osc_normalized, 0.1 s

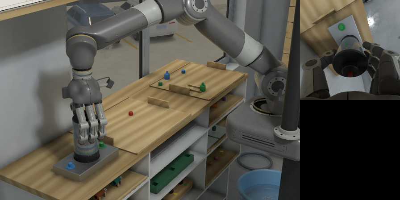R 454 538 121, 0 0 -100, -90 44 0, 75, tips 0 -50 176, 30 45 178, 0 48 178, -30 45 178. Base. Camera -487 1555 812, 52 -76 -39, -82 -57 1

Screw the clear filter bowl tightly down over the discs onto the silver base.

[0.000, 0.000, 0.000, 0.000, 0.000, 0.000, 0.24, 0.000, 0.027, -0.002, 0.000, -0.010, 0.002, 0.000, -0.018, -0.001, 0.000, -0.011, 0.003, 0.000, 0.000, 0.000]
